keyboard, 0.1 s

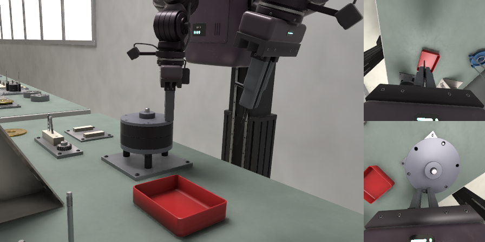R -25 159 765, 0 100 1, -9 -1 100, 16. L 107 71 483, -19 97 17, -66 0 -75, 5. Base. Camera 293, 1 22 98, 100 -4 0

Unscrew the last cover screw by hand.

R> e10 L> x5
